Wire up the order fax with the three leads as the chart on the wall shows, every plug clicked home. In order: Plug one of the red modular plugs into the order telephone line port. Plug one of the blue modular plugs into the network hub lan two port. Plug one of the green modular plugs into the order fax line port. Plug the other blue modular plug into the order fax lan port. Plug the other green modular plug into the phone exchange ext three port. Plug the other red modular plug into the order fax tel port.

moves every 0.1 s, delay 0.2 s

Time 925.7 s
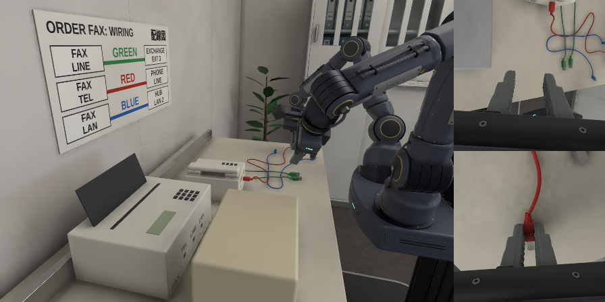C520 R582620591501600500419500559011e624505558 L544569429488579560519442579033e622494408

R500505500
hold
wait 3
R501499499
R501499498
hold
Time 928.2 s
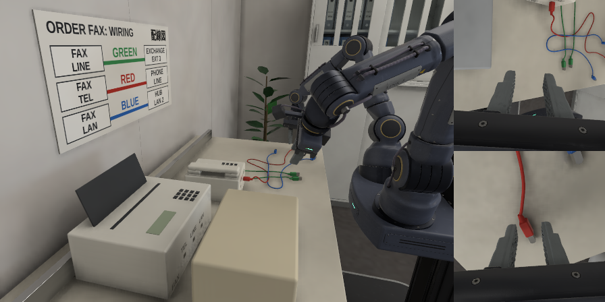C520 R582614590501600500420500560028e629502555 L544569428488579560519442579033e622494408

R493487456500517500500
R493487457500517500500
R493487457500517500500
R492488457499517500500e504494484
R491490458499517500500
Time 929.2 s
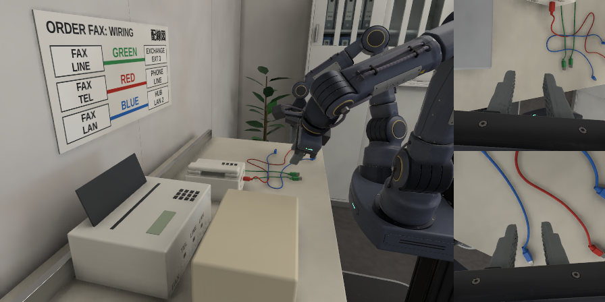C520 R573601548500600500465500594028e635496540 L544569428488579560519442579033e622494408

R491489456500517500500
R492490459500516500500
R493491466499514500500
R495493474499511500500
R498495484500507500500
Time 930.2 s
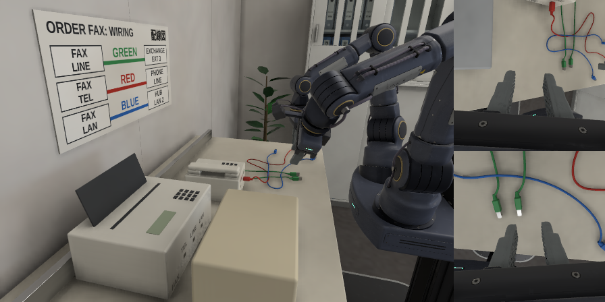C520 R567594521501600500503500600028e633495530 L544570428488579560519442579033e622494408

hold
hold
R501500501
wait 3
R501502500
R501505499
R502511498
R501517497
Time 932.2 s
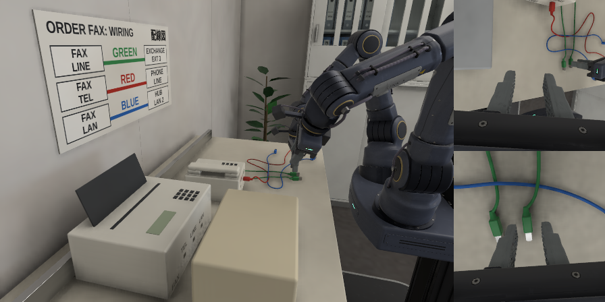C520 R567619516500600500504500600028e616501521 L544570428488579560519442579033e622494408

R501506500
R501503500
R501501500
hold
R501500500500500500493
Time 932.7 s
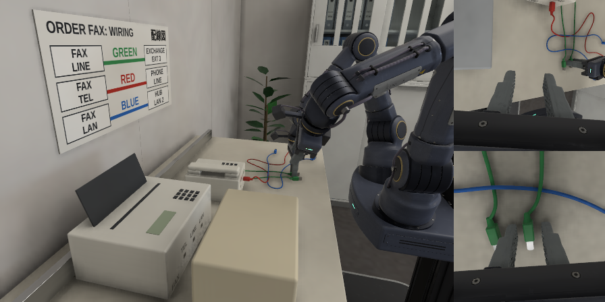C520 R566623516500600500504500600028e614502521 L544570428488579560519442579033e622494408

hold
hold
R501499501500500500493
hold
R501499501500500500495
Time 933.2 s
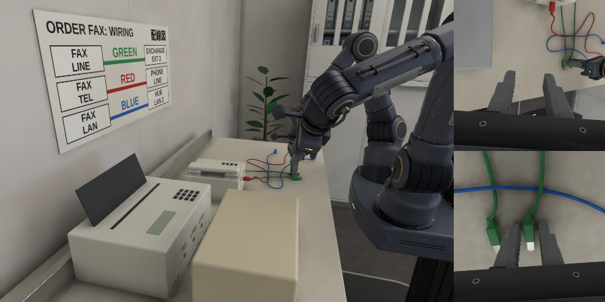C520 R566623516500600500504500600014e614502521 L544570428488579560519442579033e622494408

hold
R500499500500500500496
hold
R501500500500500500496
hold
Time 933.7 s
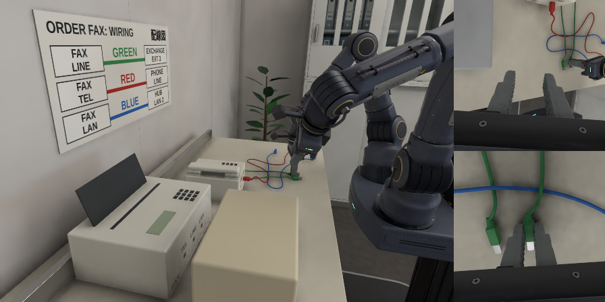C520 R566623516501600500504500600011e614502521 L544570428488579560519442579033e622494408

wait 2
R501498501500498500500
R500496503500497500500
R499492505500495501500
R498488506500492501500
R499487509500488500500
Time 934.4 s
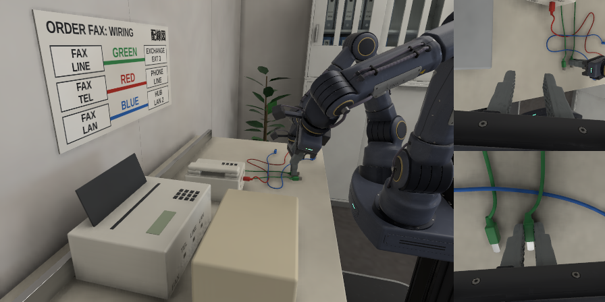C520 R566621517500600500500500600011e615501522 L544570428488579560519442579033e622494408

R499489513500486500500
R499493516500483500500
R499496518500481500500
R499498520500480500500
R499499521500480500500
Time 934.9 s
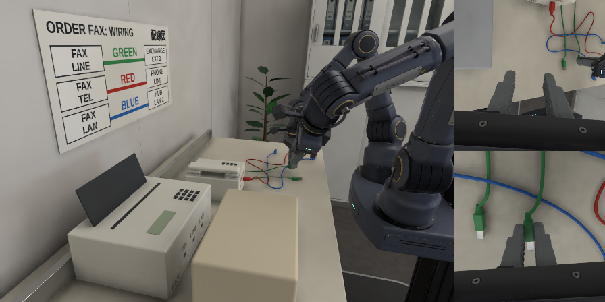C520 R565617523500600500473500596011e618500529 L544570428488579560519442579033e622494408

R499498520500480500500
R499498519500481500500
R498499521500480500500
R496500522500480500500
R493500523500480501500
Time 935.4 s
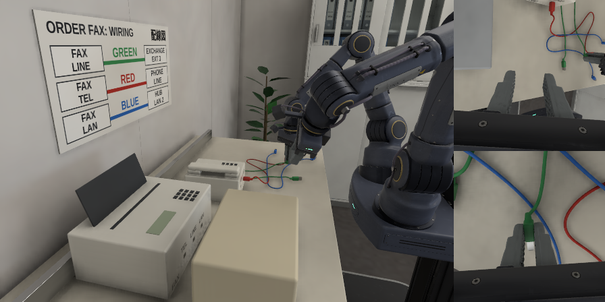C520 R564617534501600500441501581011e618501538 L544569428488579560519442579033e622494408

R492501524500481501500
R492501524500481500500
R491501524500480500500
R491501524500480500500
R492502523500481501500
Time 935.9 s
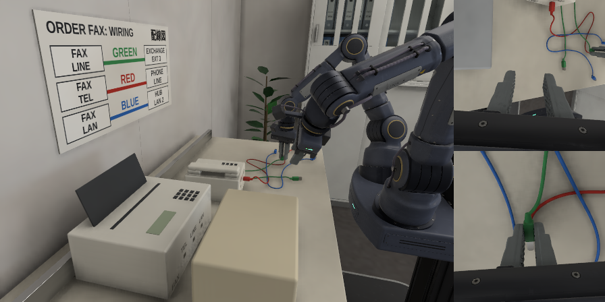C520 R560617546501600500417501556011e616504545 L544569428488579560519442579033e622494408

R494505518500486501500
R496508511501491501500
R499510505501495500500
R500510501
R501507500
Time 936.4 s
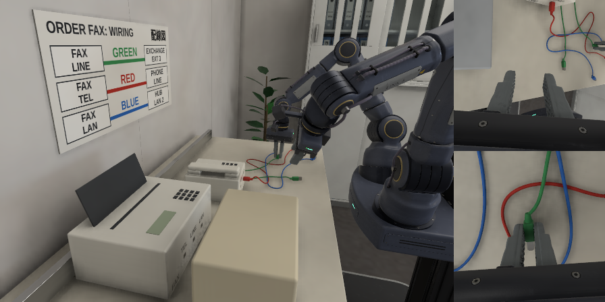C520 R557620554500600500407500536011e613507550 L544569428488579560519442579033e622494408

R501504499
R501501500
Re498500497
hold
hold
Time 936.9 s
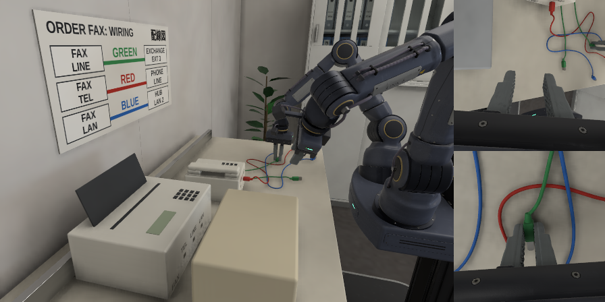C520 R557623554500600500407500536011e612508550 L544569428488579560519442579033e622494408

R501499500499500500516
hold
hold
hold
hold
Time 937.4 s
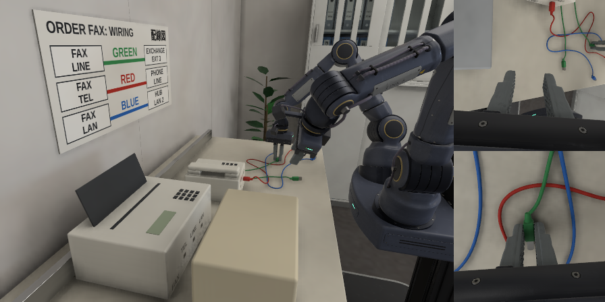C520 R557623554500600499406500535027e612508550 L544569428488579560519442579033e622494408

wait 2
R501497500
R501494500
R500490500
R500486500500501500500
R502484500500504500500
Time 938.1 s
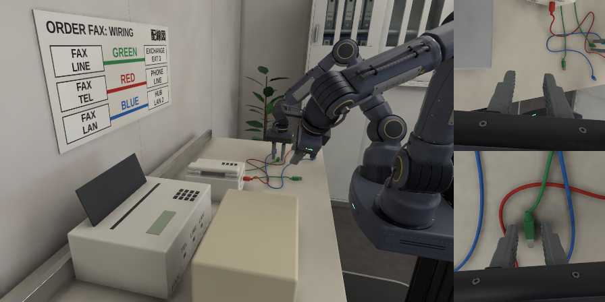C520 R557621554500600499406500535027e613507550 L544569428488579560519442579033e622494408

R504485500500507500500
R507490500500512500500
R508494500500517500500
R508496501500519500500
R508497502500520500500
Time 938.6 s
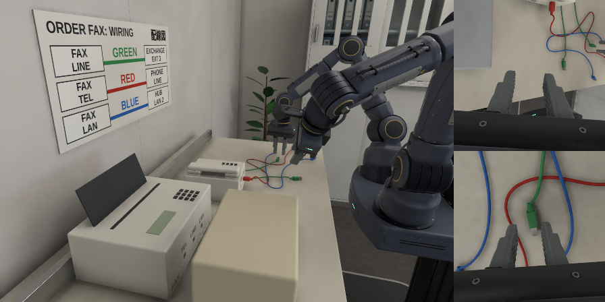C520 R558615554500600499414500550027e618504548 L544569428488579560519442579033e622494408

R508497501500520500500
R509497501500520500500
R510497501500520499500
R509497501500519499500
R508496501500520500500
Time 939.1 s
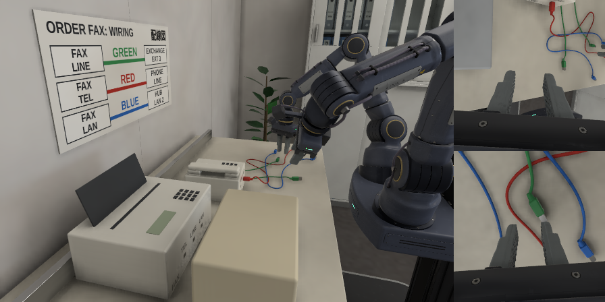C520 R563613554500600499437501578027e621502546 L544569428488579560519442579033e622494408

R509496501500520500500
R509497501500519500500
R509497501500519500500
R509497501500520500500
R509496501500520500500
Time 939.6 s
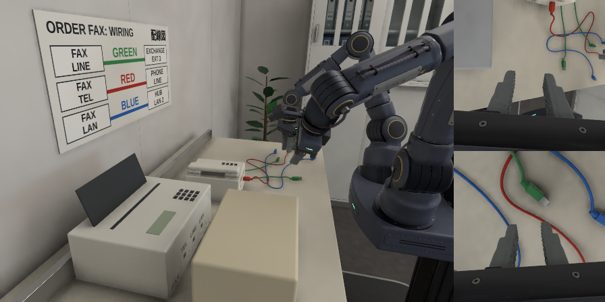C520 R566612555500600499468501595027e624501545 L544569428488579560519442579033e622494408

R508496500500520500500e504496493
R508496501500519500500
R508497501500519500500
R509496501500520500500
R509496501500520500500
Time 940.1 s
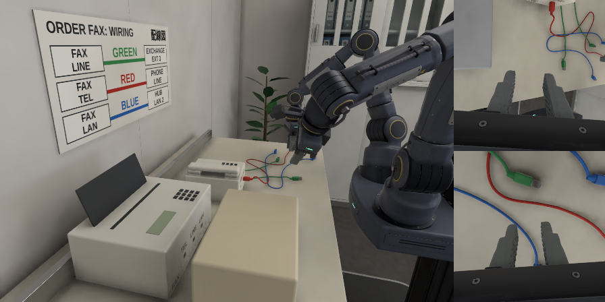C520 R570610555500600499502501600027e627499542 L544570428488579560519442579033e622494408

R509496501500519500500
R508497501500519500500
R508497501500518500500
R506498501500512500500
R503499500
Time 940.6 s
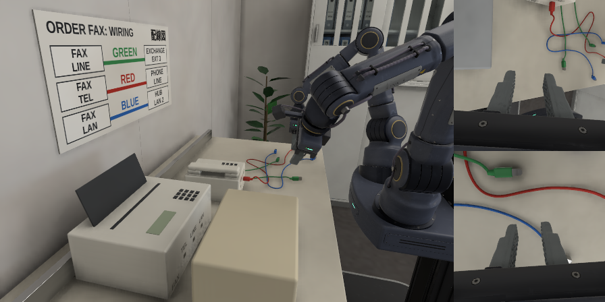C520 R574609556500600499536501593027e631497541 L544569428488579560519442579033e622494408

hold
hold
hold
hold
R504498501500508500500
R507497501500516500500
